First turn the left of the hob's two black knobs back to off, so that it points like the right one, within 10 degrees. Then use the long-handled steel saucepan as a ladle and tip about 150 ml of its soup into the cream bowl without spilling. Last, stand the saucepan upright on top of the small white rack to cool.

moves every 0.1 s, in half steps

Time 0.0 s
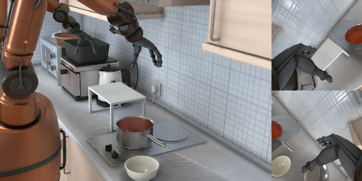C518 R508581562500600500588500548080t513490603i518589604m503590605r489590602e432505504 L443593662500600500412500452080t513510603i518411604m503411605r489410602e359505629

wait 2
Li501500500r500509501
Lm501500500r500536496
Li502500500m502500500r502554473
Lr502544457
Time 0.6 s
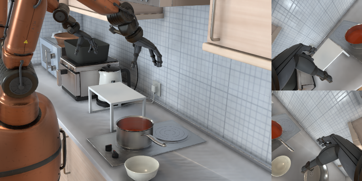C518 R508581562500600500588500548080t513490603i518589604m503590605r489590602e432505504 L443593662500600500412500452080t513510603i519411604m504411605r489447596e359505629

Lr502520462
hold
Lr500501494
Lt500499500i500501500m500501500r500499496
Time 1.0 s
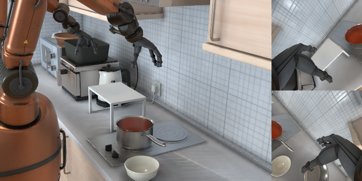C518 R508581562500600500588500548080t513490603i518589604m503590605r489590602e432505504 L443593662500600500412500452080t513511603i520411604m505411605r491467559e359505629

L501500498t500488501i500515501m500512500
L502502497500502500500t500488501
L504506493500506500500t500486501i500512500m500512500
L506510487500510500500t500488500i500511500m500512500
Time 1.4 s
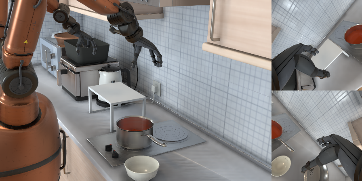C518 R508581562500600500588500548080t513490603i518589604m503590605r489590602e432505504 L443594661500600500411500454061t513498605i520426605m505422605r491466556e359506630

L509514479500512500500t500487500i500512500m500512500
L510518473500516500500t500489500i500507500m500512500
L512522467500520500500t500496500i500505500m500505500
L515528462500524500500t500497500m500504500
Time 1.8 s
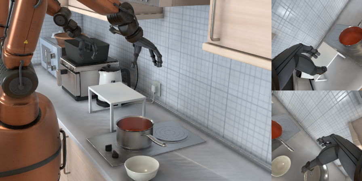C518 R508581562500600500588500548080t513490603i518589604m503590605r489590602e432505504 L445597656500600500406500465036t513485605i520436605m505436605r491466556e360507633

L518534457500526500500
L519540453498530499500t501487498i499507499m500507498r500500498
L521546449498534499500t500494499i500504499m500503499r500500499
L526550445500536500500t500501500i500499500m500499500
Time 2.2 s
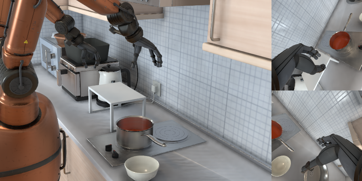C518 R508581562500600500588500548080t513490603i518589604m503590605r489590602e432505504 L450606646500600500401500487023t513478604i519442605m505441604r491466555e365511641

L526554445500536500500m500497501r500500501e546534547
L523552446500536500500
L521552447500538500500
L521554447500538500500
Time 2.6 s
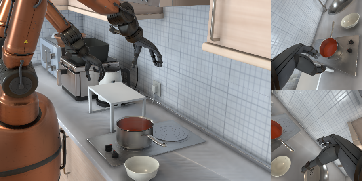C518 R508581562500600500588500548080t513490603i518589604m503590605r489590602e432505504 L455618634499600500401499515031t513483604i520439605m505438605r491466555e376520651

L523556446500536500500
L523560446501536498500
L521562449498538499500
L519560453498538499500
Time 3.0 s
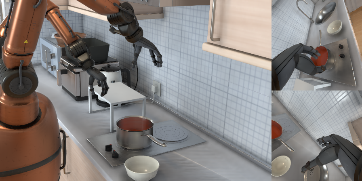C518 R508581562500600500588500548080t513490603i518589604m503590605r489590602e432505504 L460631622500600500409500542032t513483604i520438605m505438605r491466555e388532659

L518560457500536500500
L519564460500536500500
L521566464500538500500
L519570467501538498500e587530454
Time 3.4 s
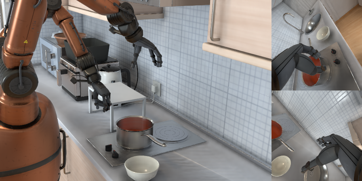C518 R508581562500600500588500548080t513490603i518589604m503590605r489590602e432505504 L464646613500600499425500566032t513483604i520438605m505438605r491466555e407538652

L517568470501534498500e570546469
L515568477500532500500e567548467
L514558483500532500500e558542466
L509554489500528500500e546542473
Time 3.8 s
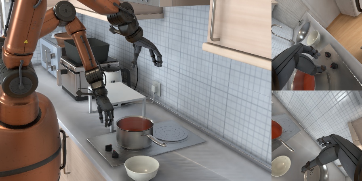C518 R508581562500600500588500548080t513490603i518589604m503590605r489590602e432505504 L468660608500600500444500583032t513483604i520438605m505438605r491466555e422547645

L507548493500520500500e533540483
L503540495
L502534497
L503528499
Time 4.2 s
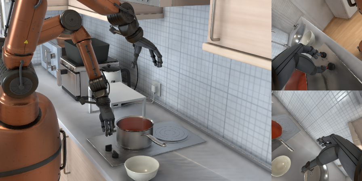C518 R508581562500600500588500548080t513490603i518589604m503590605r489590602e432505504 L469670607500600500452500588032t513483604i520438605m505438605r491466555e427556643

L503520499
L503512499
L500506500
L500502500
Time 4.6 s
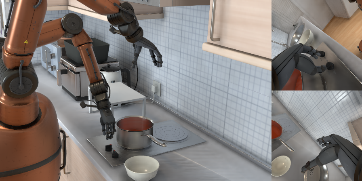C518 R508581562500600500588500548080t513490603i518589604m503590605r489590602e432505504 L469673607500600500452500587032t513483604i520438605m505438605r491466555e428559643

hold
hold
Lt500498500i500501500m500501500
L500502500501502498500t500495500i500502500m500502500
L499506502502502497500t501486497i500507499m500506498r500500498
